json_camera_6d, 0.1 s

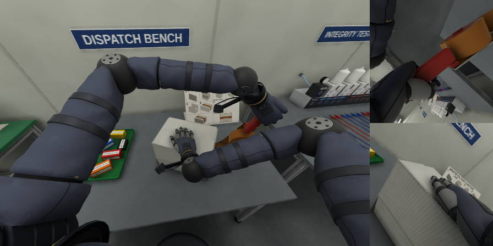R -15 130 587, -6 43 90, -15 -90 42, 30, tips 55 104 74, 27 144 97, 4 153 102, -18 144 98, -39 123 85. L 303 -40 461, 59 -15 79, -48 -85 20, 0, tips 36 -62 103, 20 -35 73, 5 -34 71, -9 -30 67, -21 -29 64. Base. Head 16 42. Camera 1413, 0 -75 -67
{"right": {"position": [-0.015, 0.130, 0.587], "rotation": [-0.988, 0.107, -0.115, -0.146, -0.897, 0.417], "gripper": 0.030, "thumb": [0.055, 0.104, 0.074], "index": [0.027, 0.144, 0.097], "middle": [0.004, 0.153, 0.102], "ring": [-0.018, 0.144, 0.098], "little": [-0.039, 0.123, 0.085]}, "left": {"position": [0.303, -0.040, 0.461], "rotation": [-0.644, 0.497, 0.581, -0.483, -0.854, 0.195], "gripper": 0.000, "thumb": [0.036, -0.062, 0.103], "index": [0.020, -0.035, 0.073], "middle": [0.005, -0.034, 0.071], "ring": [-0.009, -0.030, 0.067], "little": [-0.021, -0.029, 0.064]}, "base": [0.000, 0.000, 0.000], "head": [0.281, 0.730]}

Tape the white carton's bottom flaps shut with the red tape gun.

{"right": {"position": [-0.014, 0.140, 0.593], "rotation": [-0.988, 0.102, -0.114, -0.144, -0.872, 0.468], "gripper": 0.015, "thumb": [0.055, 0.104, 0.074], "index": [0.027, 0.139, 0.102], "middle": [0.004, 0.141, 0.113], "ring": [-0.019, 0.137, 0.106], "little": [-0.039, 0.123, 0.085]}, "left": {"position": [0.291, -0.042, 0.467], "rotation": [-0.669, 0.477, 0.570, -0.465, -0.867, 0.180], "gripper": 0.000, "thumb": [0.035, -0.065, 0.102], "index": [0.020, -0.045, 0.052], "middle": [0.004, -0.045, 0.055], "ring": [-0.010, -0.039, 0.049], "little": [-0.023, -0.041, 0.045]}, "base": [0.000, 0.000, 0.000], "head": [0.278, 0.730]}
